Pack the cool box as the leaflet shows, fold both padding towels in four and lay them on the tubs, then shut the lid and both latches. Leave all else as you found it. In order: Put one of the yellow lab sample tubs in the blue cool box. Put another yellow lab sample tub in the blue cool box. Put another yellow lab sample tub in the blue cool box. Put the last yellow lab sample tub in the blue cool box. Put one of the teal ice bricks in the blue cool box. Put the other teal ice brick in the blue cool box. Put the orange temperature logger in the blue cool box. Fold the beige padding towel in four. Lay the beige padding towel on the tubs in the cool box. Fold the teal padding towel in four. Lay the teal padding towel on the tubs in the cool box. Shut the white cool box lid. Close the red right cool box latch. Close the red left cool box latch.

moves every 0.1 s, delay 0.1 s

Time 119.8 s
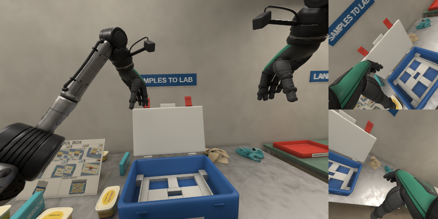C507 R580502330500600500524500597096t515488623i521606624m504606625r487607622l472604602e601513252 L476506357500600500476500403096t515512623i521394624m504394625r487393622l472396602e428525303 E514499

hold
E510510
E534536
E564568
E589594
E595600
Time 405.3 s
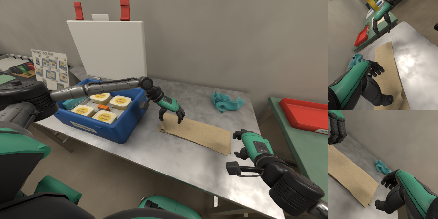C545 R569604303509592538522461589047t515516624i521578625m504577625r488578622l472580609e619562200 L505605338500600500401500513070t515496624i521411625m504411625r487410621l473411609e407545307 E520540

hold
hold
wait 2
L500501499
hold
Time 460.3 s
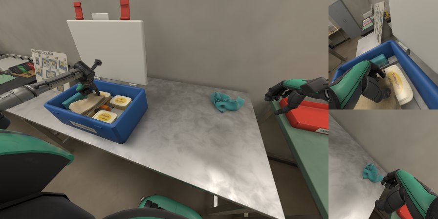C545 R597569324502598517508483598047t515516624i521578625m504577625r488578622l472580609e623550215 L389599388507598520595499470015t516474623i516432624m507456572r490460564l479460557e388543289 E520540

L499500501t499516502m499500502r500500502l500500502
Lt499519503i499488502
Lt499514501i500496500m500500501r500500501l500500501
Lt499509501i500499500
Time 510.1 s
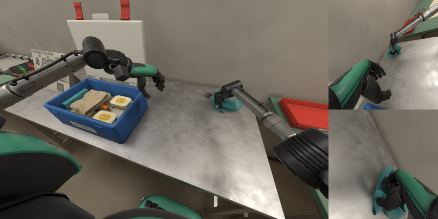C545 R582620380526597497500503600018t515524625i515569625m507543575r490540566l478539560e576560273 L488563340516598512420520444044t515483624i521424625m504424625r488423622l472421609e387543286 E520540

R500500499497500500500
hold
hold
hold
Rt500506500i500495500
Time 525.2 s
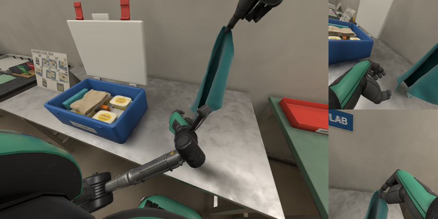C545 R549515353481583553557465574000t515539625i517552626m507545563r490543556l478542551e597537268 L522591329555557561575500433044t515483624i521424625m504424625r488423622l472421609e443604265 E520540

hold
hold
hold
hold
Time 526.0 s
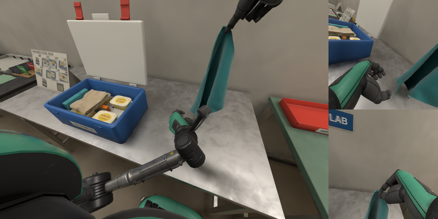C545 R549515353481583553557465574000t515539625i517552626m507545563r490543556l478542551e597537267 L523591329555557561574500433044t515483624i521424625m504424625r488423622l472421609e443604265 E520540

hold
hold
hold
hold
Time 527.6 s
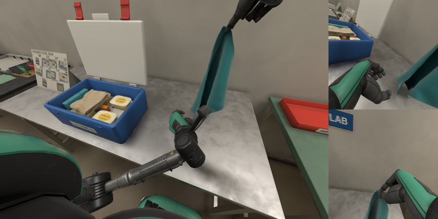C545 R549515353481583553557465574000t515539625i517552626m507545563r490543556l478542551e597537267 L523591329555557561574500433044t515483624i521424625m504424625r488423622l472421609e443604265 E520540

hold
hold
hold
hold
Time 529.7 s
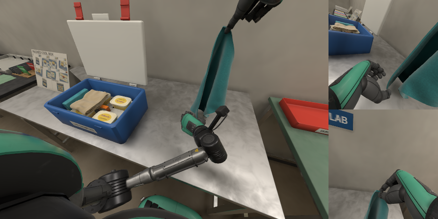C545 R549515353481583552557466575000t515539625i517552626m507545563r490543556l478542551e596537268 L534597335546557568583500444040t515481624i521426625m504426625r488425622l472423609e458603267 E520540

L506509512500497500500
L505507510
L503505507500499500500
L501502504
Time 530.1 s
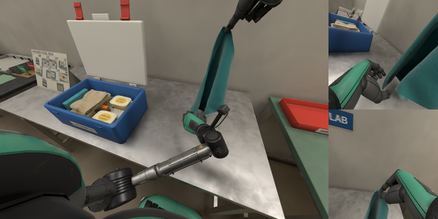C545 R549515353481583552557466575000t515539625i517552626m507545563r490543556l478542551e596537268 L537601339544557569585500447040t515481624i521426625m504426625r488425622l472423609e461602268 E520540

hold
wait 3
Lt500498500i500502500m500502500r500503500l500503500
Lt500496500i500504500m500504500r500505500l500505500
Lt500496500i500504500m500504500r500505500l500505500
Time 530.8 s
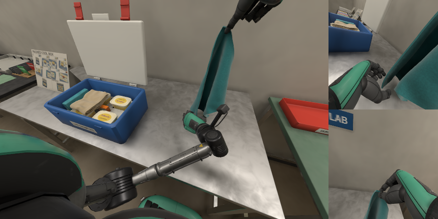C545 R549515353481583552557466575000t515539625i517552626m507545563r490543556l478542551e596537268 L537601340544557569585500447040t515481624i521426625m504426625r488426622l472423609e462602268 E520540

Lt500496500i500504500m500504500r500505500l500505500
Lt500496500i500504500m500504500r500505500l500505500
Li500504500m500504500r500505500l500505500
Lt500496500i500504500m500504500r500505500l501505500
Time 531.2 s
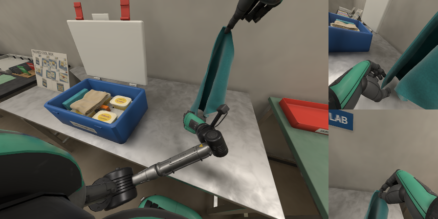C545 R549515353481583552557466575000t515539625i517552626m507545563r490543556l478542551e596537268 L537601340544557569585500447030t515476624i521432625m504431625r488432622l472430609e462602268 E520540

Lt499496500i500504500m500504500r500505500l501505500
Lt499496500i500504500m500504500r500505500l500505500
Lt500496500i500504500m500504500r500506500l500505500
Lt500496500i500504500m500505500r500506500l500505500
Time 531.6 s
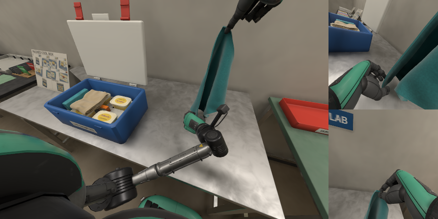C545 R549515353481583552557466575000t515539625i517552626m507545563r490543556l478542551e596537268 L537601340544557569585500447021t515472624i521437625m504436625r488439622l473436609e462602268 E520540

Lt500496500i500504500m500505500r500506500l500505500
Lt500496500i500504500m500505500r500506500l500505500
Lt500496500i500504500m500505500r500505500l500505500
Lt500496500i500505500m500505500r500506500l500505500
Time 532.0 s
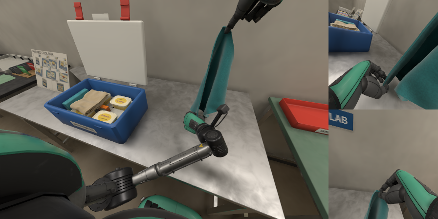C545 R549515353481583552557466575000t515539625i517552626m507545563r490543556l478542551e596537268 L537601340544557569585500447011t515467624i521441625m504442625r488446622l472443609e462602268 E520540

Lt500496500i500505500m500505500r500506500l500505500
Lt500495500i500505500m500505500l500505500
Lt500495500i500505500m500505500
Lt500494500i500506499m500506500
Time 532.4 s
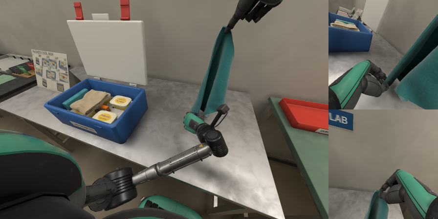C545 R549515353481583552557466575000t515539625i517552626m507545563r490543556l478542551e596537268 L537601340544557569585500447002t515464625i521446626m504447626r488453622l472449609e462602268 E520540

Lt500492499i500507498
Lt501490497m500503498
Lt502481493i499511496m501506496
Lt503473489i498515494m501508495
Lt503473489i498516494
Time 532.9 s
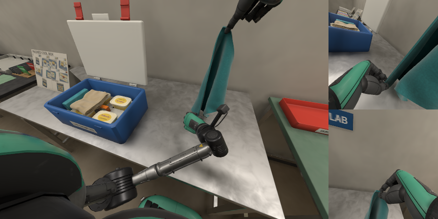C545 R549515353481583552557466575000t515539625i517552626m507545563r490543556l478542551e596537268 L537601340544557569585500447000t515463626i522448626m504449626r488453622l472451609e462602268 E520540

hold
hold
hold
Lt502472489
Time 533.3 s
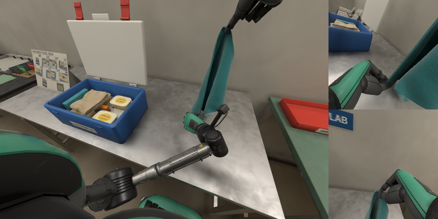C545 R549515353481583552557466575000t515539625i517552626m507545563r490543556l478542551e596537268 L537601340544557569585500447000t515464626i522450626m504450626r488453622l472451609e462602268 E520540

hold
R502499499 L499498501500502501500
R506499497500499500500 L496496502500504502500
R511500495500497500500e511501491 L493493505501507503500e484500509
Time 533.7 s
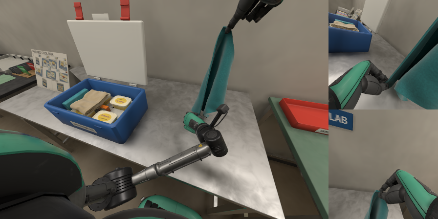C545 R549515353481583552557466575000t515539625i517552626m507545563r490543556l478542551e597537268 L537601340544558569584501445000t515464626i523450626m504450626r488453622l472451609e461602269 E520540

R516500492499496500500 L490491508501511504500
R518500490499495501500 L489488509501513506500
R518500490499495501500 L487487507500513506500
R518501490499495500500 L488486506501512506500
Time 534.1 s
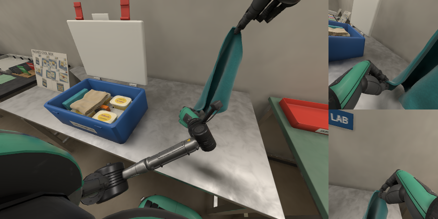C545 R556515350477583550553467578000t515539625i517552626m507545563r490543556l478542551e602538263 L533597343550560562574507433000t516464626i523450625m504450626r488453622l472451609e453602272 E520540

R518501490499495500500 L489486506501512506500m501508496
R518502490499495501500 L489486507501513506500
R518503490499495501500 L489486507501513506500
R517503490499495501500 L489486506501513505500m500508496
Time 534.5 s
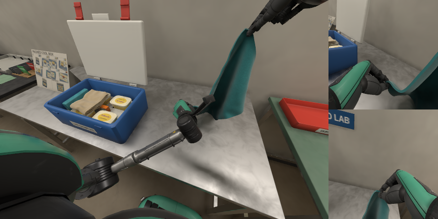C545 R563516346473584547547468582000t515539625i517552626m507545563r490543556l478542551e607541257 L528592345555564553560513421000t516464626i523450625m505450626r488453622l472451609e444601276 E520540

R517502489499495501500 L490484505500513505500e478491513
R517502489499495500500 L490483505500513506500e479489515
R517503489498494500500 L491483505501512506500e481489514
R516505489498494501500 L492484504501512506500
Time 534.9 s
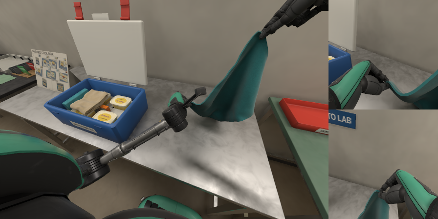C545 R570517341470584544541470586000t515539625i517552626m507545563r490543556l478542551e612544251 L524585347559569543544518412000t516464626i522450625m504450626r488453622l472451609e435597281 E520540

R516504489499494501500 L493483504501513505500
R515504488499494501500 L493482504501513505500
R515504488498494500500 L493481504501513506500
R514505489498494500500e508502483 L493480503500513506500
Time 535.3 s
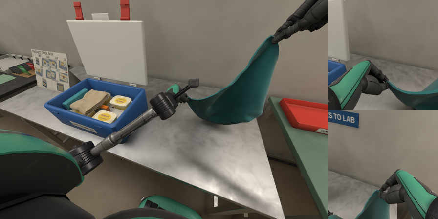C545 R576519336465585540534472590000t515539625i517552626m507545563r490543556l478542551e615546244 L521578349560573533526522406000t517464626i522450625m504451626r488453622l472451609e428593286 E520540

R513507489499495501500 L493479503500513506500
R512509488499495501500 L493479502501513506500
R512510488498495500500 L493479501501513506500
R513510488498495500500 L494479501500512505500
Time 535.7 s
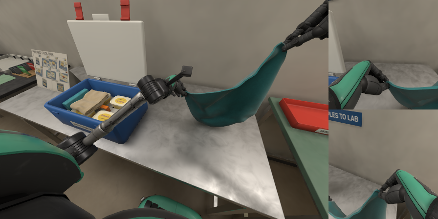C545 R581522332462585536527474592000t515539625i517552626m507545563r490543556l478542551e618548237 L519571349558578523506524403000t517464626i522450625m504451626r488453622l472451609e423586292 E520540

R513512488498495500500 L494479501500512505500
R511513488499495500500 L495479499501513506500
R509514488499495501500 L495478498501513506500
R508514488499496501500 L494478498501513506500
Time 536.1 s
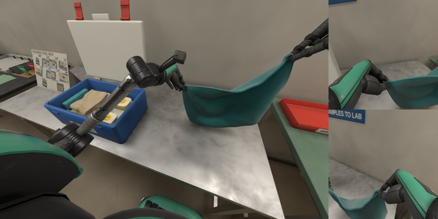C545 R586528327459586531521475595000t515539625i517552626m507545563r490543556l478542551e620551230 L516562349555582513486525404000t517464626i522451625m504451625r488453622l472451609e420580297 E520540

R507514487498496500500 L493478499500513505500
R507514488498496500500 L493476499500513505500
R507514489499496500500 L493475498501513506500
R507516490499496500500 L494474497501512506500
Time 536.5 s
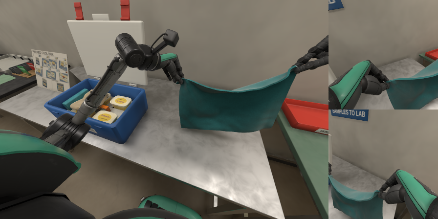C545 R589534322457586527516477596000t515539625i517552626m507545563r490543556l478542551e622553223 L513553348550587504467523408000t517464626i522451625m504451625r488453622l472451609e419573301 E520540

R506516490498496500500 L495473496500512506500
R504514491498496501500 L496476496500511505500
R503511492499497501500 L497481497501509503500
R502506495 L499489498500505502500
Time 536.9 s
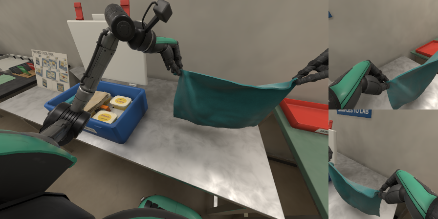C545 R591540318455586523511479597000t515539625i517552626m507545563r490543556l478542551e622554216 L511543346543590497451521415000t518464626i522451625m504451625r488453622l472451609e421566307 E520540

L499495499500502501500
hold
hold
hold
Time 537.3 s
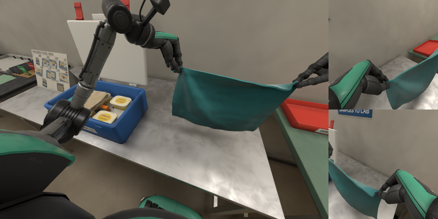C545 R592541317455586523510479597000t515539625i517552626m507545563r490543556l478542551e622555214 L511541346542591496448521417000t518464626i522451625m504451625r488453622l472451609e422564308 E520540

L500500500
hold
hold
hold
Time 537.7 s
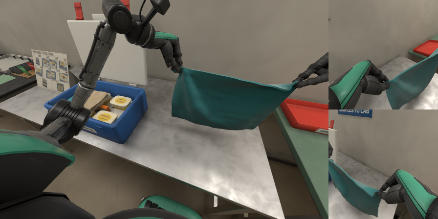C545 R592541317455586523510479597000t515539625i517552626m507545563r490543556l478542551e622555214 L511541346542591496448521417000t518464626i522451625m504451625r488453622l472451609e422564308 E520540

hold
hold
hold
hold
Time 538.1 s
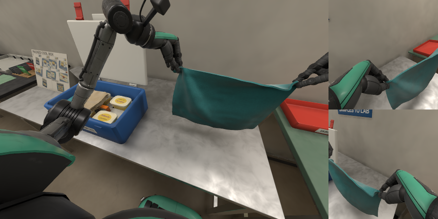C545 R592541317455586523510479597000t515539625i517552626m507545563r490543556l478542551e622555214 L511541346542591496448521417000t518464626i522451625m504451625r488453622l472451609e422564308 E520540

hold
hold
hold
hold
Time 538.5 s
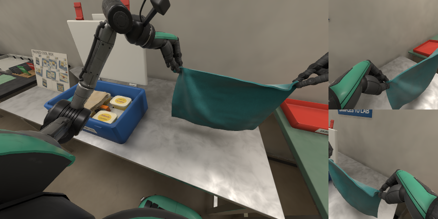C545 R592541317455586523510479597000t515539625i517552626m507545563r490543556l478542551e622555214 L511541346542591496448521417000t518464626i522451625m504451625r488453622l472451609e422564308 E520540

hold
hold
hold
hold
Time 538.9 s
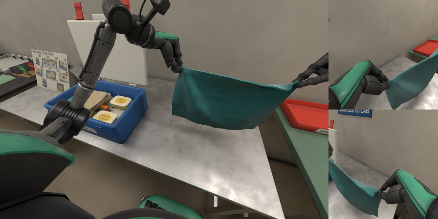C545 R592541317455586523510479597000t515539625i517552626m507545563r490543556l478542551e622555214 L511541346542591496448521417000t518464626i522451625m504451625r488453622l472451609e422564308 E520540

hold
hold
hold
hold
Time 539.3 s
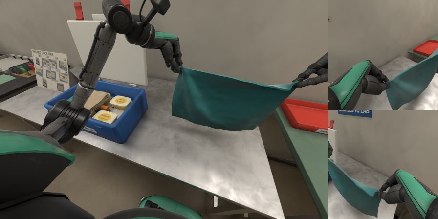C545 R592541317455586523510479597000t515539625i517552626m507545563r490543556l478542551e622555214 L511541346542591496448521417000t518464626i522451625m504451625r488453622l472451609e422564308 E520540

hold
R500502499500499501500 L500501499501499502500
R500504498500499502500 L500503497502499505500
R500507496500498505500 L500506495504498508500
R500509495500497506500 L500508494506497510500
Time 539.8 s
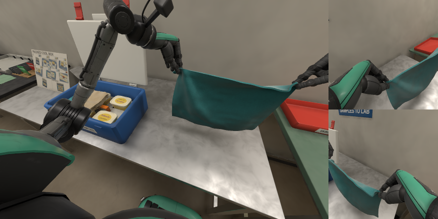C545 R592542316453585523509479597000t515539625i517552626m507545563r490543556l478542551e622555213 L511542345538593499449520417000t518464626i522451625m504451625r488453622l472451609e422564309 E520540

R501511495500497507500 L499509494506496512500
R501511496499497507500 L499509494506496512500
R500510495499497507500 L498508494506496512500
R499509495500497507500 L499508493506496512500
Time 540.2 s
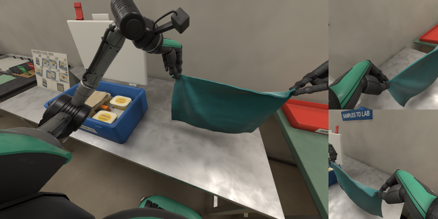C545 R592546314444580520507481598000t515539625i517552626m507545563r490543556l478542551e621558210 L510547343522597508450519415000t518464626i522451625m504451625r488453622l472451609e423561310 E520540

R499510495500497507500e498506490 L499508493506496512500
R499512495500498507500e497506491 L500509494506496512500
R499511494500498507500 L500510494506496512500
R499511494499497507500 L500511494506497511500
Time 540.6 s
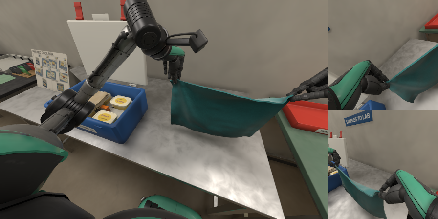C545 R591551312435574518506481598000t515539625i517552626m507545563r490543556l478542551e620561206 L509550341505598518452518414000t518464626i522451625m504451625r488453622l472451609e425558313 E520540

R500511494499497507500 L500511493505497511500e507493505
R500510494500497506500 L499510494505496511500e506488506
R500508495500498505500 L499507495505497510500e504486506
R500505496500498504500 L499505496504498507500e502489504
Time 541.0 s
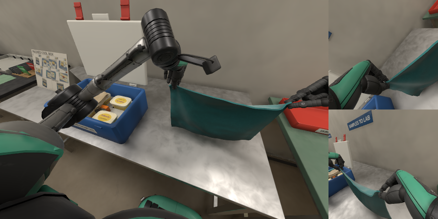C545 R590554310428568515504482598000t515539625i517552626m507545563r490543556l478542551e618565204 L508555339488596525454517413000t518464626i522451625m504451625r488453622l472451609e428555315 E520540

R500503498 L499503498502499504500e501494502
hold
R499500500
hold
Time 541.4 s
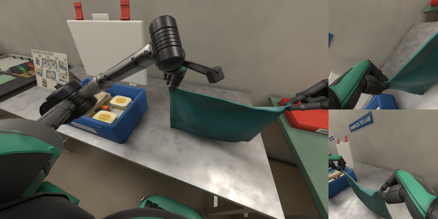C545 R590556309426566514503482598000t515539625i517552626m507545563r490543556l478542551e617567203 L508556338483595528454517413000t518464626i522450625m504451625r488453622l472451609e429551316 E520540

hold
hold
hold
hold
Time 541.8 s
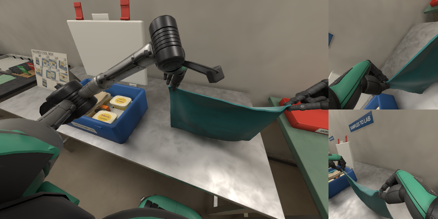C545 R590556309426566514503482598000t515539625i517552626m507545563r490543556l478542551e617567203 L508556338483595527454517413000t518464626i522450625m504451625r488453622l472451609e429552316 E520540

hold
hold
hold
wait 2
R502502503 L501503503
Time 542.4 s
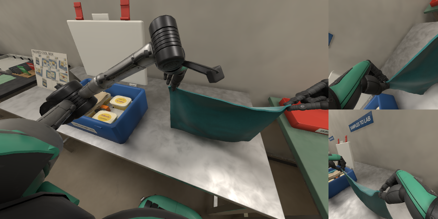C545 R590556309426566514503482598000t515539625i517552626m507545563r490543556l478542551e617567203 L508556338483595527454517413000t518464626i522450625m504451625r488453622l472451609e429552316 E520540

R503506508500500501500 L503506508
R505510514 L505511513
R505513518500500501500 L507513515500500501500
R506515519500500501500 L507514517
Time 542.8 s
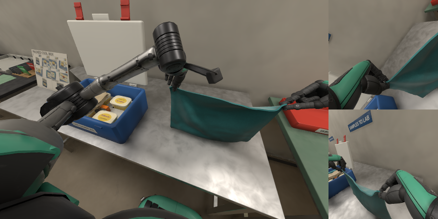C545 R592559313426565514503482598000t515539625i517552626m507545563r490543556l478542551e617568206 L509559342483595527454517413000t518464626i522450625m504451625r488453622l472451609e429552315 E520540

R505515519500500502500 L507514517
R505514518 L506514518501500500500
R505514518500500501500 L506514518501500501500
R506515517 L506513517
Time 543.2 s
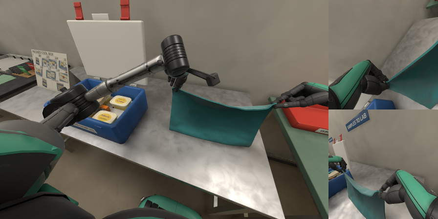C545 R594565321424564513503483598000t515539625i517552626m507545563r490543556l478542551e615571213 L512565349482594528454517413000t518464626i522450625m504451625r488453622l472451609e430554315 E520540

R506515517 L507514517501500501500
R507515516 L506515516
R507515516 L505516515501500501500
R508515515 L505517515
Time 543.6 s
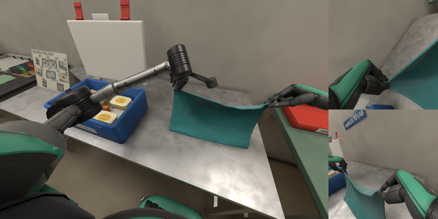C545 R597571328424563513503483598000t515539625i517552626m507545563r490543556l478542551e613573220 L514571356480594528454516413000t518464626i522450625m504451625r488453622l472451609e432556315 E520540

R508516515 L506517516501500501500
R507516516 L506517517e504502500
R506517517 L506517517e504501500
R505517517 L505516516501500500500
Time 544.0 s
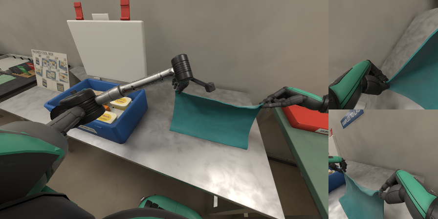C545 R600578334424563513503483598000t515539625i517552626m507545563r490543556l478542551e611574227 L517578363479593529454516413000t518464626i522450625m504451625r488453622l472451609e433558315 E520540

R505518516 L505517514
R505518515 L505517514501500500500
R505517514 L506517514
R505518514 L505517514501500501500
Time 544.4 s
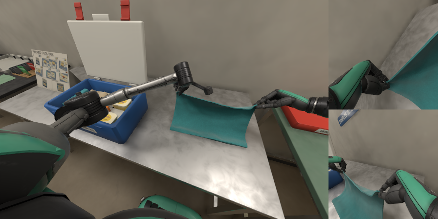C545 R602586341424563513503483598000t515539625i517552626m507545563r490543556l478542551e608574234 L519585370478593529454517413000t518464626i522450625m504451625r488453622l472451609e436560315 E520540

R505517513 L504518513
R504514511 L504515511
R503511508 L503511508
R502505505 L502505504
